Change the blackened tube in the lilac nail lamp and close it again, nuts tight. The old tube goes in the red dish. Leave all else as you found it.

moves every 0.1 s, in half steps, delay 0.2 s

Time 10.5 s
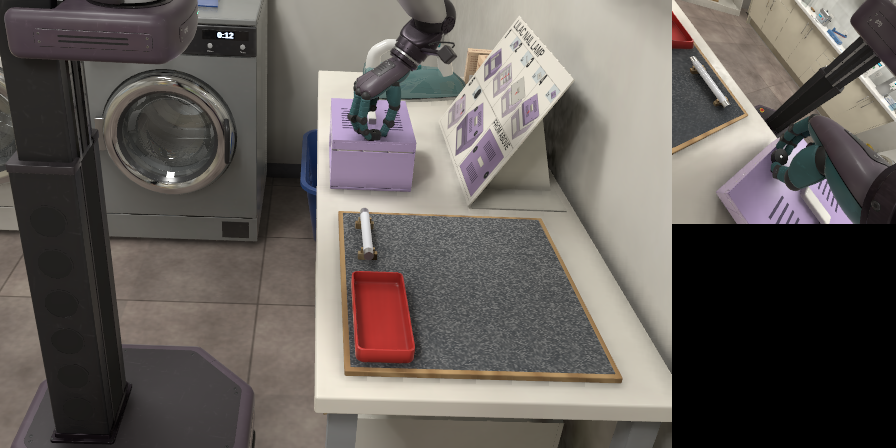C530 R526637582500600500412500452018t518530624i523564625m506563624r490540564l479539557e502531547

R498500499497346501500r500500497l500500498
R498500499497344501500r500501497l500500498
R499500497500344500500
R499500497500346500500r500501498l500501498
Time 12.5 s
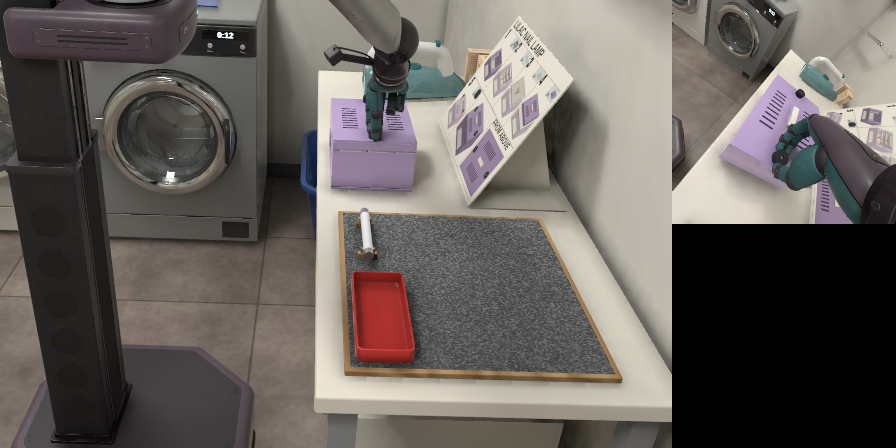C530 R526637582501600499490501599018t515530624i523563625m506563624r490543556l478542551e481529507

R496498500501346503500
R494498499500346504500
R493498501498346504500
R493498501498350504500e548506610
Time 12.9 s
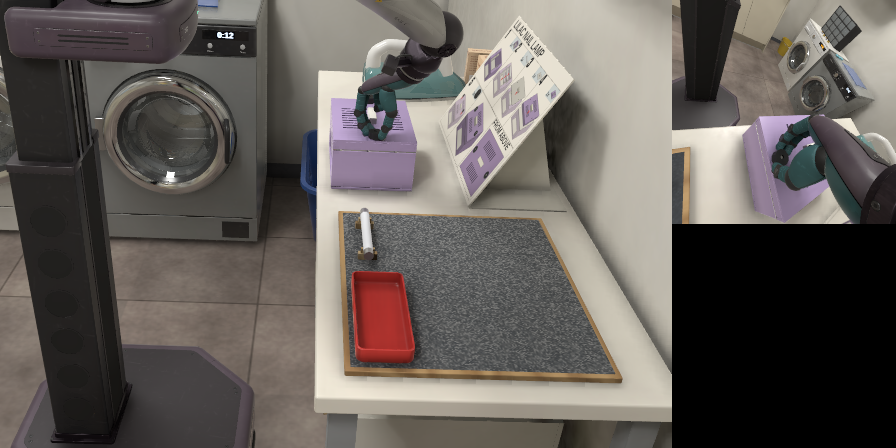C530 R526637582502600500418501557018t516530624i523563625m506563624r490543556l478542551e492539518

R496498500498368504500
R496500500498392504500
R496500498499430502500
R496500498499462502500
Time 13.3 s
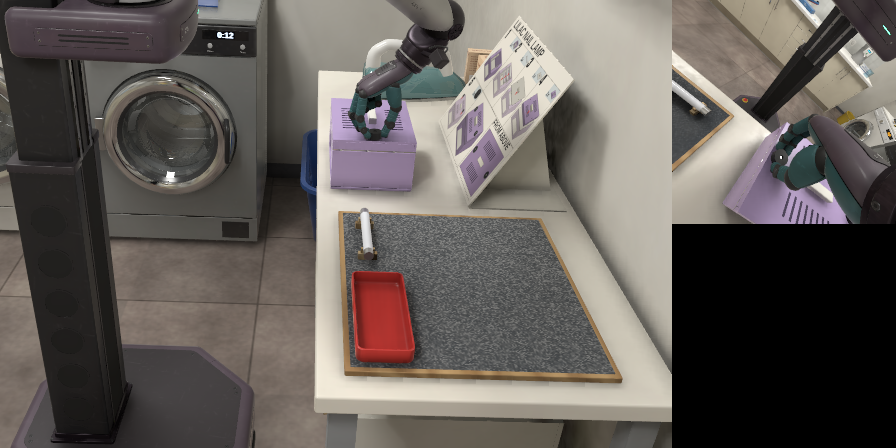C530 R526637582501600501402501480018t518530624i523563625m506562624r490543556l478542551e500540534

Rt499521493i499494498m499493497
hold
hold
hold
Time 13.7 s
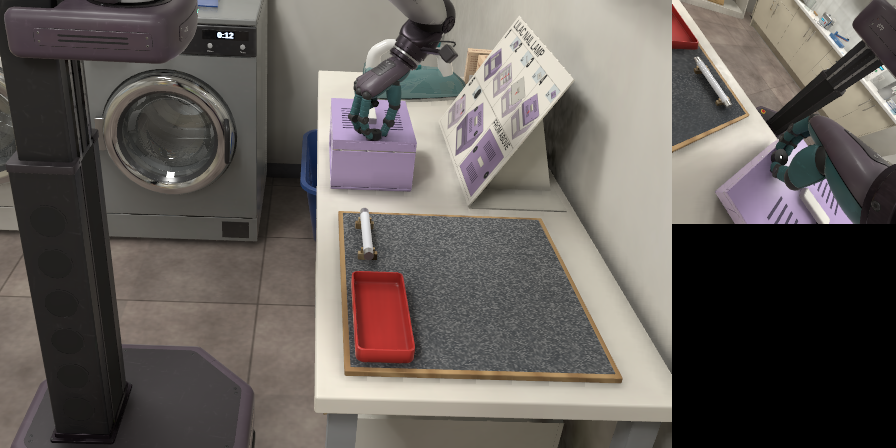C530 R526637582500600500410500457018t518530624i523563625m506562624r490543556l478542551e502539540

R495498497500502500500t500511497i500497499m500497499
R494498499500506500500t501500500i500500501m501500500
R494494499500520500500t500498500i500502500m500502500
R496490500500540500500t500496500i500504500m500504500
R498486499500570500500t499492500i500510500m500510501r500499502l500499501e489510460
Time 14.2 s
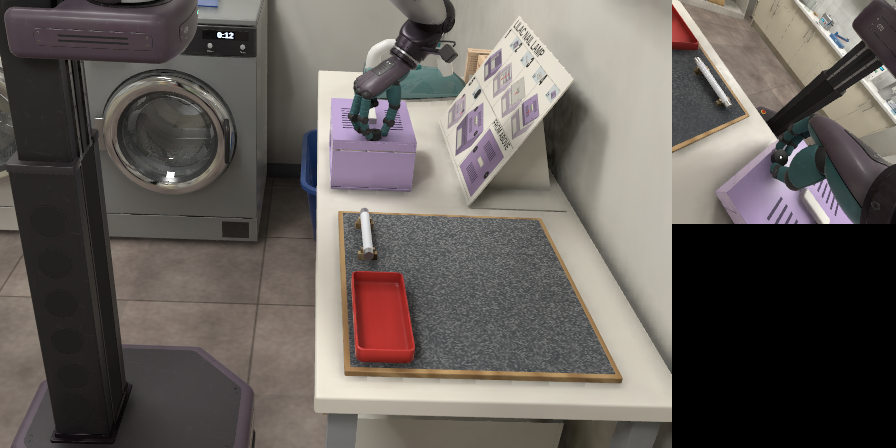C530 R525637582500600500409500458020t518528624i523563625m506562624r490543556l478542551e502539540

R498486499500598500500t498492500m500509501r500498506l501498505e479510437
R499490497500624500500t498495500m500507501r500499504l500499503e468510415
R499494497500642500500r500497504l501498505
R499496497500652500500m501502500r500499505l501499504
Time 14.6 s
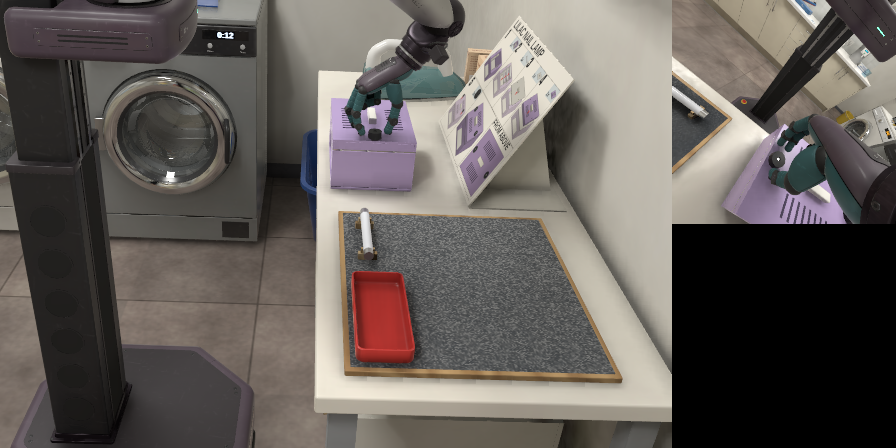C530 R525635582500600499400500497038t517520625i523573625m506572625r490541559l478540554e500539535

R500494500503658499500
R500496500503660499500r500501503
R500496500503660499500l500500502
R498496499503660499500r500500501
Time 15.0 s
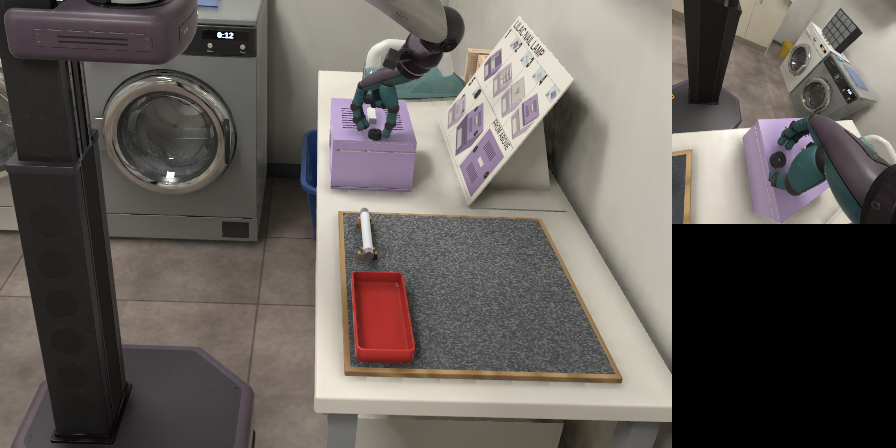C530 R525635582500600499431501572040t516519624i523574625m507574625r490540565l479539558e492538518

R497498501503658499500
R496498503503658499500
R496498503503658499500
R499496502501660498500
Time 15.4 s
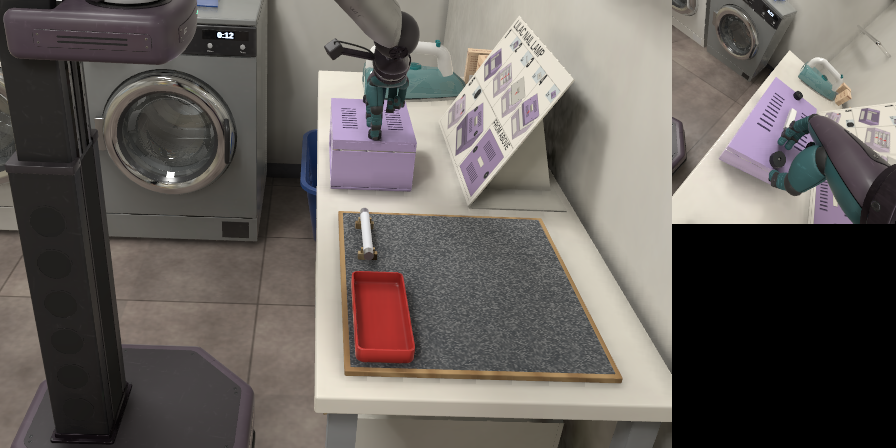C530 R525635582499600499512501599040t516519624i523574625m507574625r490540566l479539560e481527507

R502496496499660497500e546392674
R502494492497658496500
R500496487496656495500
R499496486493654496500e536476666
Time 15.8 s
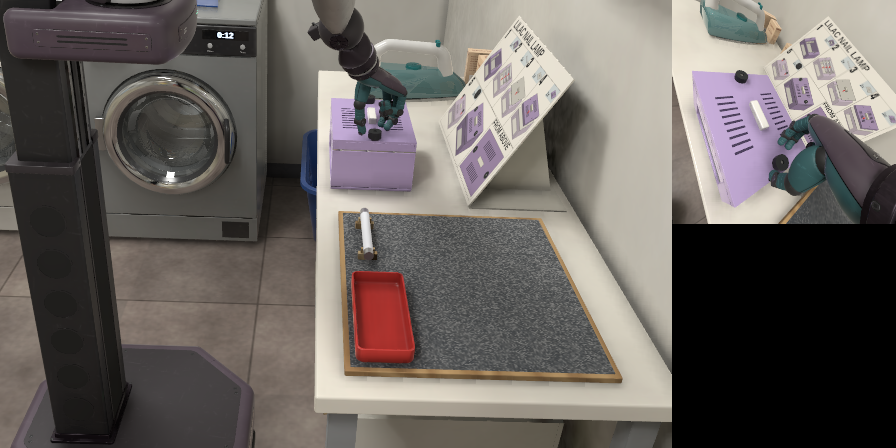C530 R525635584498600502585501553040t516519624i523574625m507574625r490540566l479539560e484508525

R495498488494652499500e531496646
R493498492494652499500e526512621
R491498495495654502500e527530594
R489498499496658503500e529542565
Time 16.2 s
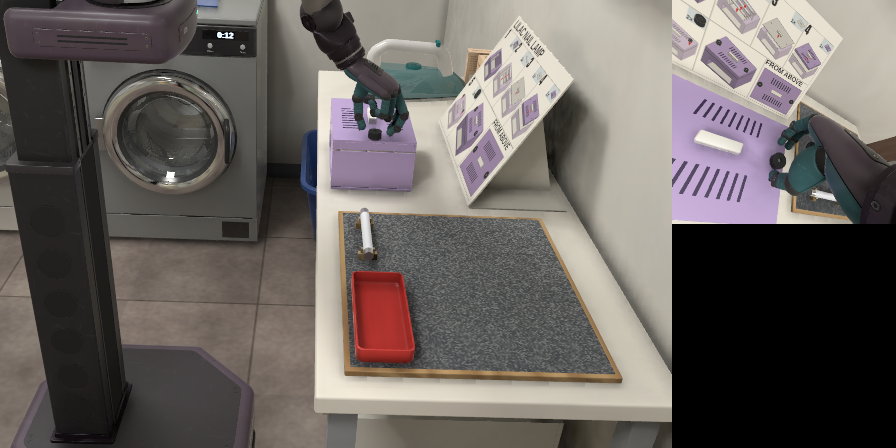C530 R526635583500600502595500470040t516519624i523574625m507574625r490540566l479539560e490502550

R490498502498658504500e530552541
R489498503498658504500e532560521
R492500502498658504500
R492500502501658503500
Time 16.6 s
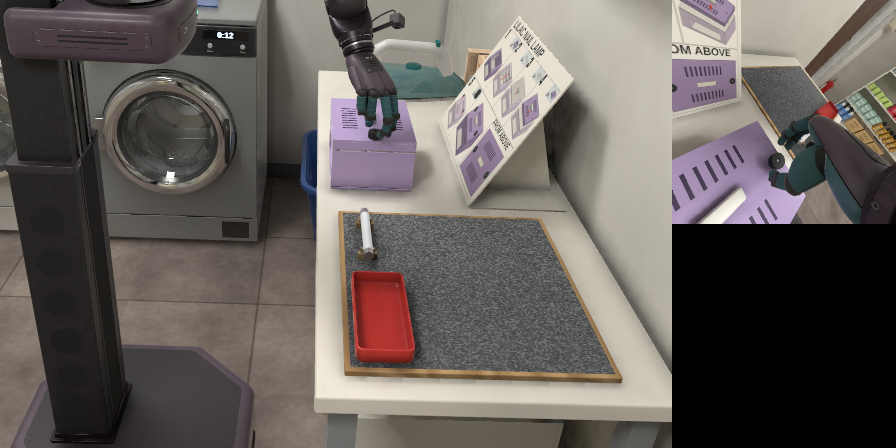C530 R526635582501600500538500408040t516519624i523574625m507574625r490540566l479539560e495507562

R494500503501658503500
R495500502501658503500
R496500503501658503500
R497504501502646501500
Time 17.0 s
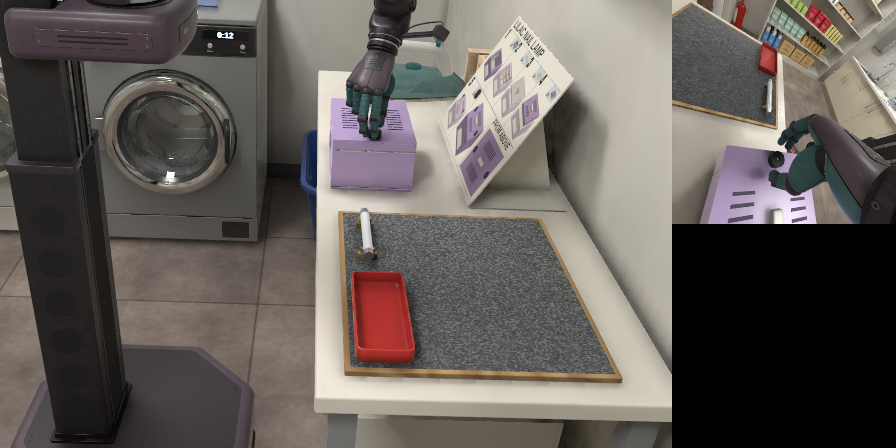C530 R525635582501600500452500412040t516519624i523574625m507574625r490540566l479539560e499517561

R497506501502632501500e506548421
R498508499502604501500e501548417
R498510499502576501500e499548425
R499506497502546501500e497534446
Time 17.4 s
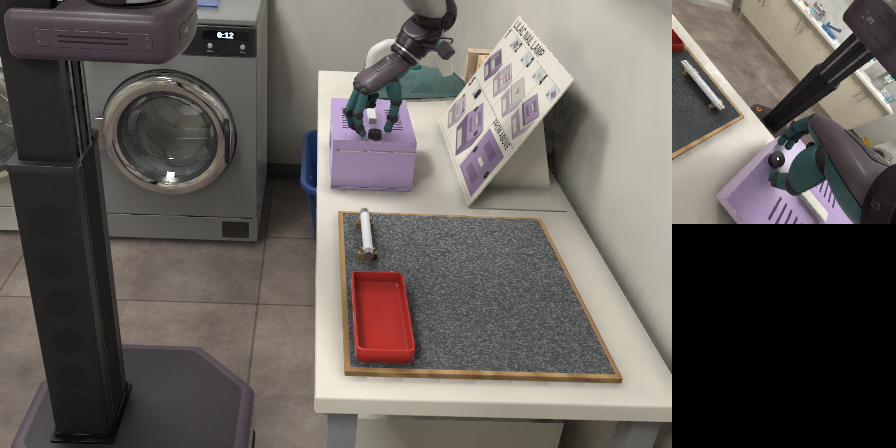C530 R525636582500600499404500473040t516519624i523574625m507574625r490540566l479539560e501525552

R500502500500524500500
R498500499
hold
hold
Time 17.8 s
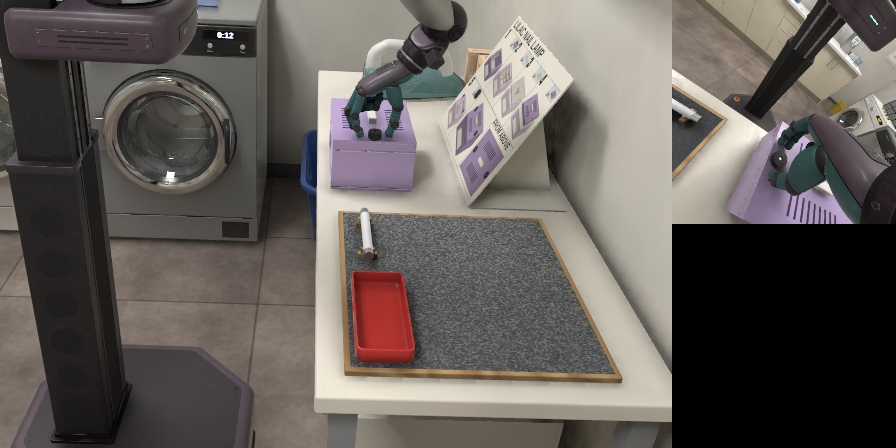C530 R525637582500600500400500499040t516519624i523574625m507574625r490540566l479539560e501531542

hold
R498498499t499510500i500491500m500491500
R500498500502496501500t499512500i500488500m500488500
R500498500502486501500t500512500i500488500m500488500
R498500499500472500500t500502499i500500499m500500499
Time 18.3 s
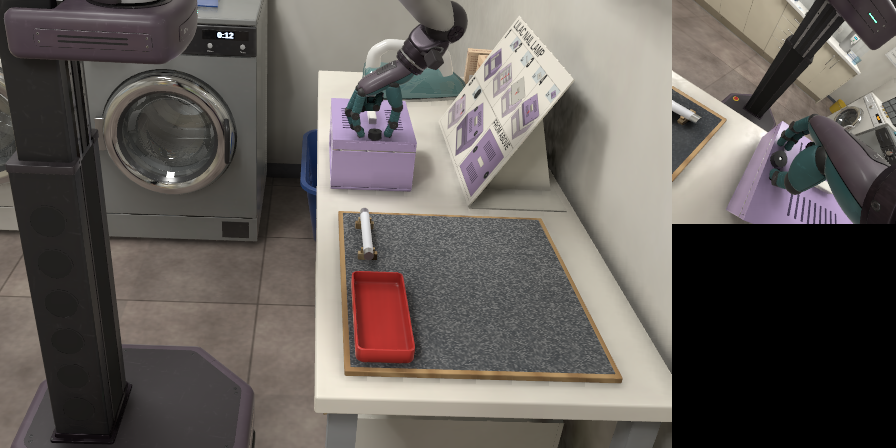C530 R525637582500600499400500500031t515524625i523569626m507570625r490540566l479539560e501531542

R496500500500448500500t501507497i500500498m499500498r500500499l500500498
R496500498500424500500t501515494i499495497m499497497r500500497
R496498500500394500500t501520494i499492498m499493497l501500497
R496498500500370500500r500500497
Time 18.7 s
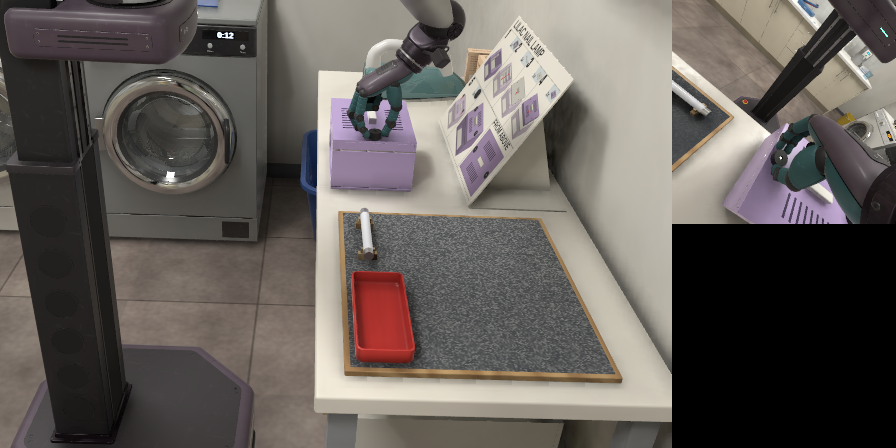C530 R526637582500600500402500482021t516528624i523564624m506565624r490540565l478539559e501531544

R496498500500354500500i499493498m500494498r500500497l501501497
R496498498498348499500t500518494i499492498
R496498498498346499500r500500497l500500498
R496498498498344499500r500501497l500500498
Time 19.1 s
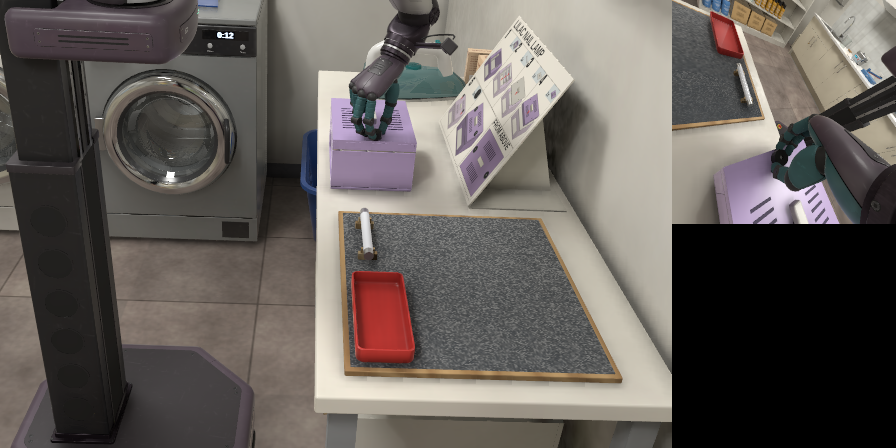C530 R526637582500600500437500422018t517530624i523563624m506562623r490540561l479540556e502527552

R496498498497344501500t499518494l500500498
R496498498499344502500
R496498498499344502500r500501498l500501498
R496498498500344500500e470444463
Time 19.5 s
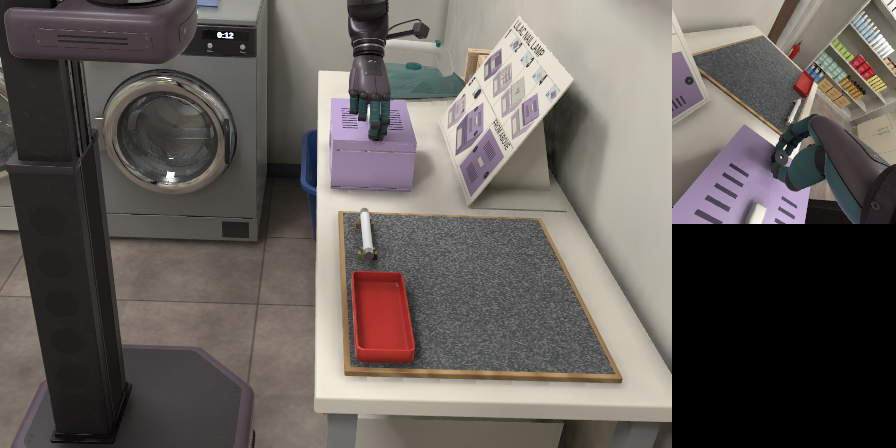C530 R526637582500600500519500402018t517530624i524562624m506562623r490541558l479540553e500518557

R496496498500344500500
R496496498500344500500r499501499l500501499e466462423
R496496498500344500500
R496496500500344500500
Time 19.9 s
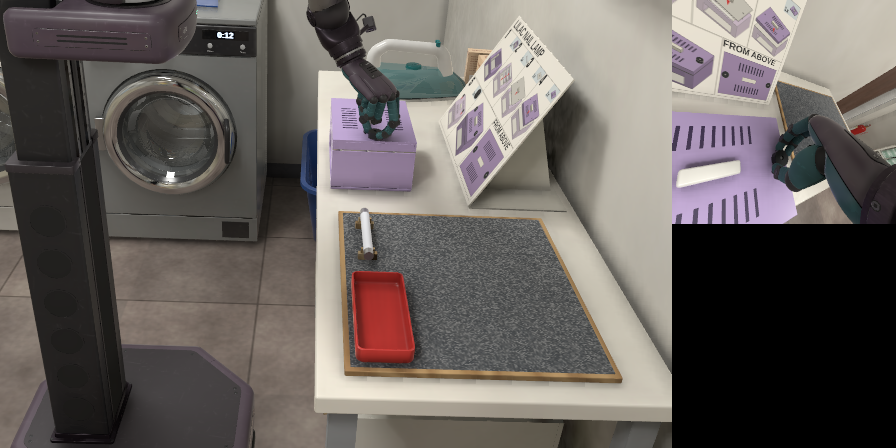C530 R526637582500600500587500451018t515529624i523562624m506562623r490541557l478541551e495509553

R494498499503344499500e453510355
R494498499503344499500
R492498498501344498500
R493498496499344497500t504520494i499495498r500501500e447604336
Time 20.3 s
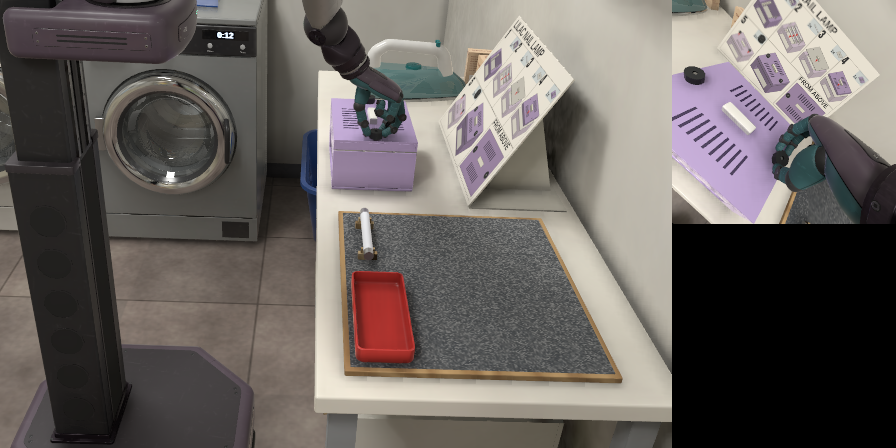C530 R526637583499600500594501535018t514529624i523561624m506563623r490542556l478542551e489506536

R496498495499344497500e462628367
R497498494501344498500
R496496495502344501500
R496498498502344501500
